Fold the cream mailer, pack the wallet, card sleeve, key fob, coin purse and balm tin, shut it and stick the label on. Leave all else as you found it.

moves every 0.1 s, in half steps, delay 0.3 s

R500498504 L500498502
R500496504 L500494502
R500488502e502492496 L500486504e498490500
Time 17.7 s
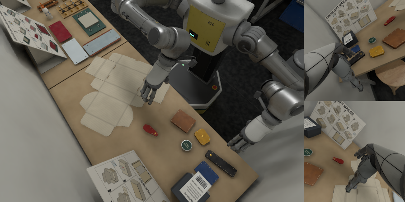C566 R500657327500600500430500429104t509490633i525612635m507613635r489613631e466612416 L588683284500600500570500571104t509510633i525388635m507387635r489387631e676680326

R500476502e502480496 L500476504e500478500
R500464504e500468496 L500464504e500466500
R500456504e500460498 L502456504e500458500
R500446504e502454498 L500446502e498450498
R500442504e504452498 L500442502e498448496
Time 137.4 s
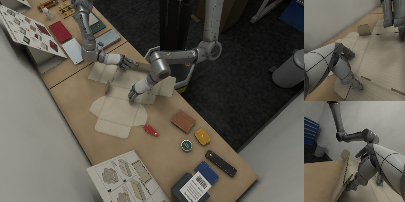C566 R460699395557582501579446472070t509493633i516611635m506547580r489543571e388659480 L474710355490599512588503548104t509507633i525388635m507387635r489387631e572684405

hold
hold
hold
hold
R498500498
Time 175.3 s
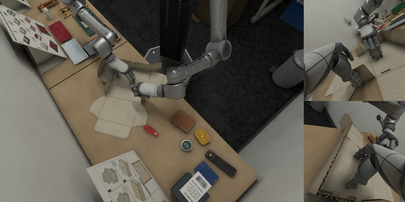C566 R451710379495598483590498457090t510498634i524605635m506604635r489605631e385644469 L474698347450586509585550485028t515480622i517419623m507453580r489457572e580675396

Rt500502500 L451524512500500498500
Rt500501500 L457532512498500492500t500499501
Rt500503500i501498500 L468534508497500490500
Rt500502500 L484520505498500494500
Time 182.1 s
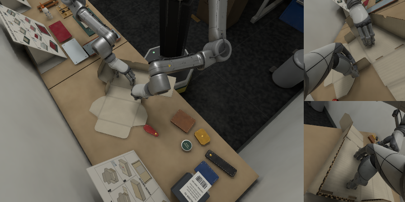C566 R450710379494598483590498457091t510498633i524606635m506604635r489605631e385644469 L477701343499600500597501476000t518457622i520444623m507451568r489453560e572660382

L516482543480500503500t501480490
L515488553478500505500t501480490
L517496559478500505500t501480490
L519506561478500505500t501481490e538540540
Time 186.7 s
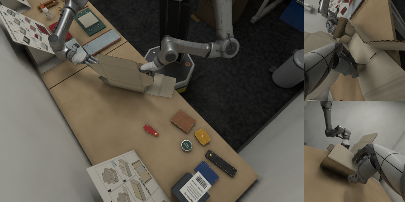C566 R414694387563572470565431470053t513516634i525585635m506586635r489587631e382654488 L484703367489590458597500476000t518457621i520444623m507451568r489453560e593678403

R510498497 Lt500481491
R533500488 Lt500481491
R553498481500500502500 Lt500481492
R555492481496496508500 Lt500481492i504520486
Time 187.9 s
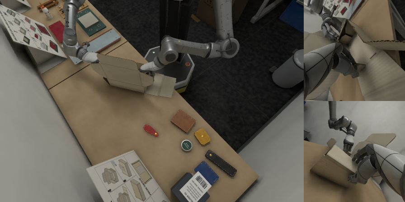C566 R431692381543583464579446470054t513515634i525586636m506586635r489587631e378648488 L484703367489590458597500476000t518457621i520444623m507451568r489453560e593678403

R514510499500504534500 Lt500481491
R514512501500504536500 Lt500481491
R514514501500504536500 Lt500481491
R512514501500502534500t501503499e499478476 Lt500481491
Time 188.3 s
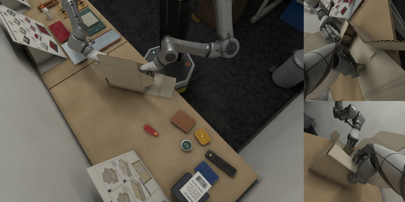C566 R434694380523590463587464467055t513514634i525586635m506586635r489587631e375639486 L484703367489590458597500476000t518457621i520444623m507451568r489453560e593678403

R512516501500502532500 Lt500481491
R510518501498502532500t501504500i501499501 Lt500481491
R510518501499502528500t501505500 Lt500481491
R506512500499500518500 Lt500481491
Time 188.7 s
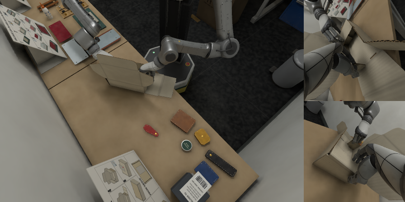C566 R435697380503593463592483465056t513514634i525586635m506586635r489587631e374634483 L484703367489590458597500476000t518457621i520444623m507451568r489453560e593678403

Rt501504500 Lt500481491
Lt500481491
R500500502i499500500 Lt500481491
R498504502t500501500i499499499m500498500r500497500 Lt500481492
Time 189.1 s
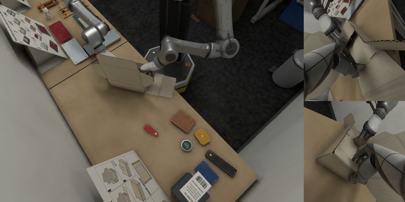C566 R436700380485591462594500465054t513515634i526585636m506586635r489587631e376637480 L484703367489590458597501476000t518457621i520444623m507451568r489453560e593678403

R494512500502498498500t500500501m500494500r500494500 Lt500481492
R490520499502496498500t500499500 Lt500481491
R490522498502494500500i500500501m500496500r500495500 Lt500481491
R488524499504494500500t500501500m500501501 Lt500481491
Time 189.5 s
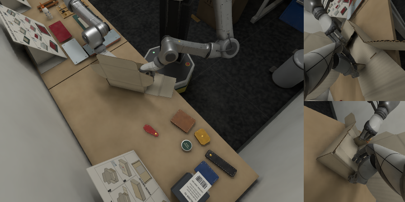C566 R436700380485591462594500465053t513516634i525585635m506585635r489586631e376637480 L484703367489590458597500476000t518457621i520444623m507451568r489453560e593678403

R490522499t501509499i500496500m500499500 Lt500481492
R490518499502496500500t501508499 Lt500481492
R496510500t500507499i500495499m500497499r500498500 Lt500481491
Rt500504500i500496500m500497500r500497500 Lt500481491
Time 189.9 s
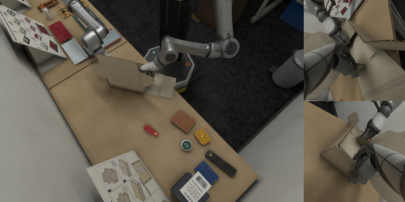C566 R434705380488592464595500469050t513516634i525585636m506581635r489579631e377636479 L484703367489590458597501476000t518457621i520444623m507451568r489453560e593678403

Rt500504500i500496500m500497500r500497500 Lt500481491
Rt500503500i500496500m500497500r500497500 Lt500481492
Rt500503500i500496500m500496500r500497500 Lt499481492
Rt500503500i500496500 Lt499481492
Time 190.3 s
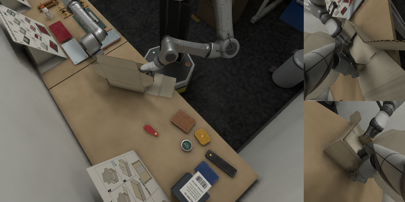C566 R433707380489592464595500470039t514525633i525581635m506578635r489577631e377636478 L484703367489590458597501476000t518457621i520444623m507451568r489453560e593678403

Rt500505499i500494499m500496499r500498500 Lt499481491
Rt500507499i499493499m500495499r500498500 Lt499481491
Rt500508499i499493499m500495499r500498500 Lt499481491
Rt500509498i499493499m500495499 Lt499481492
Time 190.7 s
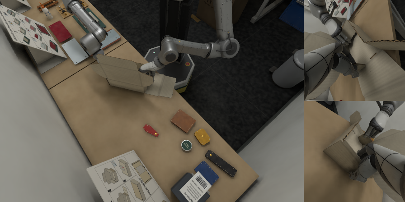C566 R433707380488593464595500470034t515527633i525579636m506576635r489573631e377636478 L484703367489590458597501476000t518457621i520444623m507451568r489453560e593678403

R500500502t500510498i500492499m500495499r500498500 Lt499481492
R496500502t500512497i500492498m500494499 Lt499481492
R494500504t500513497i499491498r500498500 Lt499481491
R494500504t500513497i499491498m500493498 Lt499481491
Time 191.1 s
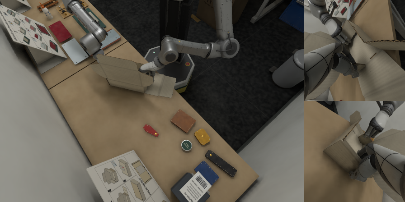C566 R433707380488592464595500470030t515529633i525576635m506574635r489571631e377636478 L484703367489590458597501476000t518457621i520444623m507451568r489453560e593678403

R492500504t500513497i499490498m500492498r500497499 Lt499481492
R492500504t500514496i499489497r500496499 L502506500t499481492
R492502504t500514496i499488497m500491497 Lt499481492
Rt500514496m499490497r500496499 Lt499481491
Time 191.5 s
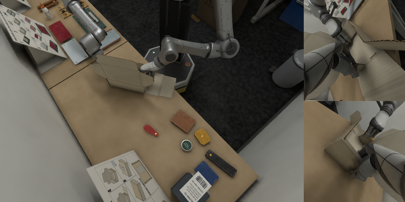C566 R432707380489592464595500470025t516533633i525575635m507573636r489570632e376636479 L484703367489590458597501476000t518457621i520444623m507451568r489453560e593678403

Rt500515495i499488497 Lt499481491
Rt500515495m499490497r500496499 Lt499481491
R498500504498500500500t500517494i498488497m500490496r500496499 Lt499481492
R498500504488500503500t500518494i498487497m500490496r500495499 Lt499481492
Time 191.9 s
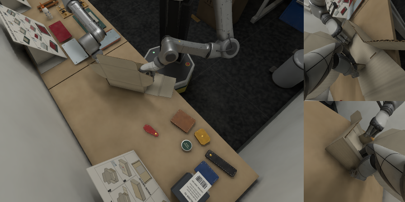C566 R431708380489592464595500470020t516535633i525572635m507571636r489569631e376636479 L484703367489590458597501476000t518457621i520444623m507451568r489453560e593678403

R498500506478502507500t500519494m500490496 Lt499481491
R500500506474502509500t500520493i499487496m500490496 Lt499481491
R502502506474500509500t500521492i499486495m500489496r500495498 Lt499481491
R502502506472500509500t500522492i498485495m499488496r500495498 Lt499481492
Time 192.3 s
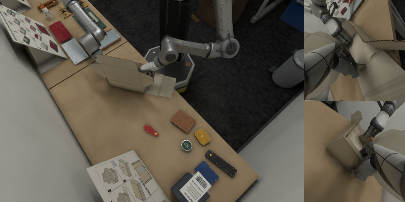C566 R431708380487590459596500471016t516537632i524570635m506569635r489567631e376638483 L484703367489590458597501476000t518457621i520444623m507451568r489453560e593678403

R502500506472500509500t500523491 Lt499481492
R502500506472500509500t500524490i498485495 Lt499481492
R500502506472500509500t500525489m500489495 Lt499481491i504521486
R500502506472502509500t500525489 Lt499481491
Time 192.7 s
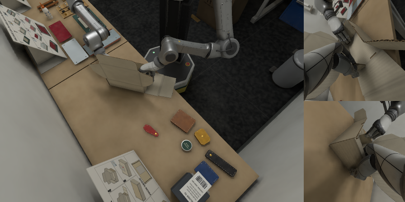C566 R430708380482580443595500470013t517538632i525568634m506567635r489565630e377648491 L484703367489590458597501476000t518457621i520444623m507451568r489453560e593678403

R500502504476502507500t499525490m500489495 Lt499481491
R502502502484500505500t499524490 Lt499481491
R500504502t499525490 Lt499481492
Rt499525489i498488496 Lt499481492
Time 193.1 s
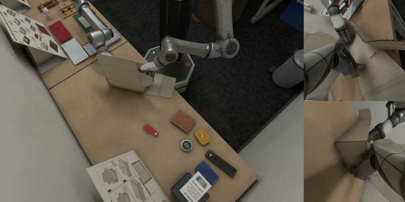C566 R430707381479570431595500470011t517539632i525566634m507565635r489564630e380656498 L484703367489590458597501476000t518457621i520444623m507451568r489453560e593678403

Rt498525489 Lt499481492
Rt498525489i499488496 Lt499481491
Rt498525490 Lt499481491
Rt498525490 Lt499481491
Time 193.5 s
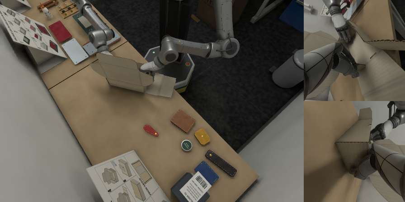C566 R430707381477568430595501469009t517539632i524565634m507564635r489563630e381658500 L484703368489590458597501476000t518457621i520444623m507451568r489453560e593678403

Rt498524489 Lt499481492
Rt497524489 Lt499481492
Rt497524489r500498500 Lt499481492
Rt497524489 Lt499481491
Rt497524489 Lt499481491
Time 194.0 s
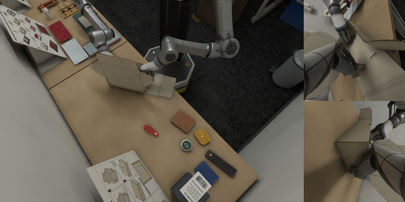C566 R430707381477567430595501469009t517539633i525565634m507564635r489563630e381658500 L484703367489590458597501476000t518457621i520444623m507451568r489453560e593678403

Rt497524489i498489496r500497499 Lt499481491
Rt497524489 Lt499481492
Rt496524489 Lt499481492
Rt496524489 Lt499481492
Rt496524489 Lt499481491
Rt496524489 Lt499481491
Rt496524489 Lt499481491
Rt496524489 Lt499481492
Rt495524490 Lt499481492
Rt495524490 Lt499481492
Rt495524489 Lt499481491
Rt495524489 Lt499481491
Rt495524489 Lt499481491
Rt494524489 Lt499481492
Rt494524489 Lt499481492
Rt494524489 Lt499481492
Rt494524490 Lt499481491
Rt494524490 Lt499481491
R502504500496498500500t496515494i499494498m499494497r500498500 Lt499481491
R504502498506498496500t499503499i500499500m500499500r500499500 Lt499481492
R506498496518498493500t500500499i500501500m500501500r500501500 Lt499481492
R506496494525498489500t500500499 Lt499481492
R506496494529500489500t500501500i500501500m500501500r500502500 Lt499481491
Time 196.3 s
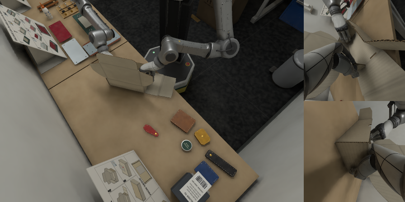C566 R430707381477569431595501469010t517538633i525565634m506564634r489563631e380656498 L484703367489590458597501476000t518457621i520444623m507451568r489453560e593678403

R506494494531500490500t500502500i500501500m500501500r500502500 Lt499481491
R506494494533500490500t500500499i500504500m500504500r500504500 Lt499481491
R506496494535500490500t499495500i500510500m500511500r500510500 Lt499481491
R508496494528500491500t499493500i500511500m500512500r500510501 Lt499481491
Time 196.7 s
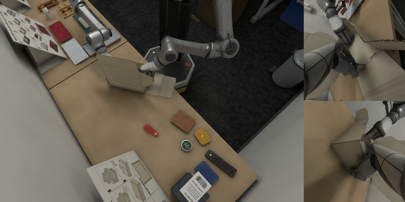C566 R431708380482582445595500470017t516533633i525567635m507566635r489564630e377644487 L484703367489590458597500476000t518457621i520444623m507451568r489453560e593678403

R506496498516500495500t499493501i500510501m500507501 Lt499481491
R502496500t499495501i500506501m500501501 Lt499481491
Rt500502500i500501500r500499500 Lt499481492
Rt501509499i500495499m500498499 Lt499481492
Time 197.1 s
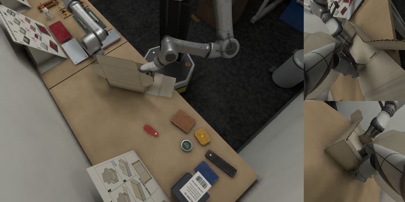C566 R433707379488592463595500470035t515526633i525578635m507577635r489575631e376634478 L484703367489590458597501476000t518458621i520444623m507451568r489453560e593678403

Rt501514498i499492499m500497499 Lt499481491
Rt501513497i499492499m500496498 Lt499481491
Rt500510497i499495499m500498499 Lt499481491
Rt500506499i500498500r500498500 Lt499481491i504520486
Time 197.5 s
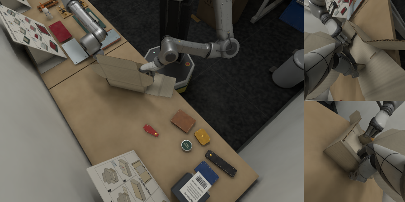C566 R433707380488592464595500470034t515528634i525579635m507577635r489575631e376634478 L484703367489590458597501476000t518457621i520444623m507451568r489453560e593678403

Rt499504500m500500501 Lt499481491
Rt499504499 Lt499480491
R502498502t500514496i500494499m500497500 Lt499480491
R498500502t501525491i499488497m499494498 Lt499480491
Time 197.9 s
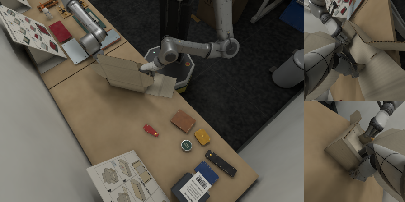C566 R432707380488593464595500470026t516532633i524575635m507575634r489574631e376634478 L484703367490590458597500476000t518458621i520444623m507451568r489453560e593678403

R496500502t502528489i499486496m499493497 Lt498480491
R496500502t501524491i499486496m500493498 Lt499480491
R496498504t500520492i499487496m500493498r500497500 Lt499480491
R496498504t499519492i499487496r500496500 Lt499480491
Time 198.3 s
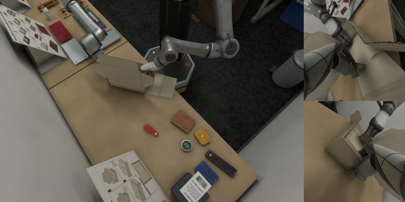C566 R432708380488592464595500470015t517540631i524571634m506571634r489573631e376634478 L484703367490590458597500477000t518458621i520444623m507451568r489453560e593678403

Rt499519493i498486496m500492498r500496500 Lt498480491
Rt498518493i498485496 Lt498480491
Rt498519492i498484495m500491497r500495498 Lt498480491
Rt498520491i498484494m499490496r500495498 Lt498480491
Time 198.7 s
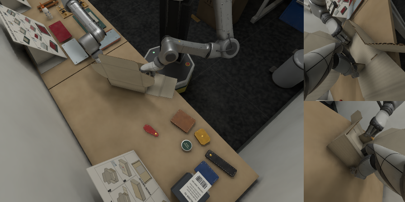C566 R431708380488592464595500470010t518544631i525569634m506570634r489570631e376634478 L484703367490590458597500477000t518458621i520444623m507451568r489453560e593678403

R500500502492500502500t498520491 Lt498480491
R500500504482500505500t498520492r500497499 Lt498480491
R502500506476500509500t497520492 Lt498480491
R502498506472500509500t497520492 Lt498480491
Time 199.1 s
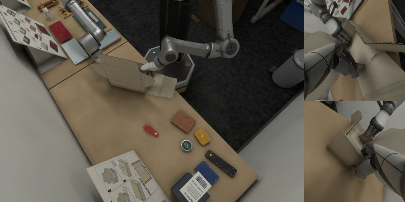C566 R431708380488592463595500470008t518544631i525568634m506568634r489568631e376634479 L484703367490590458597500477000t518458621i520444623m507451568r489453560e593678403

R502500506472500509500t497521491m500490497 Lt498480491
R502502506472500509500t497521491 Lt498480491
R502502506474500509500t496521490 Lt498480491
R502502504474500509500t496521491m500490496 Lt498480491
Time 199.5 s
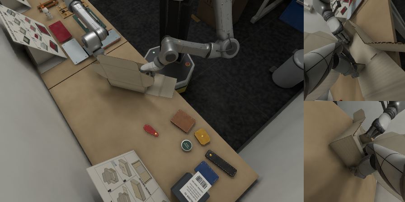C566 R430708380484584449595500470008t518544632i524567634m506567634r489567631e376642488 L484703367490590458597500476000t518458621i520444623m507451568r489453560e593678403

R502500504472500509500t496521491i499486496 Lt498480491
R502500504472500509500t495522491 Lt498480491
R500502504480500507500t495523490 Lt498480491
Rt495524489i498487496r500498500 Lt498480491
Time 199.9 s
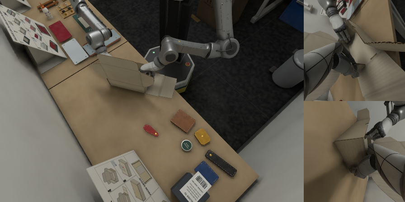C566 R430708380480573434595500470007t518543632i524566634m507566635r489567630e379653497 L484703367490590458597500476000t518458621i520444623m507451568r489453560e593678403

Rt495525489m499492496 Lt498480491
Rt495525489 Lt498480491
Rt495525489m500492497r500498500 Lt498480491
Rt495525489 Lt498480491
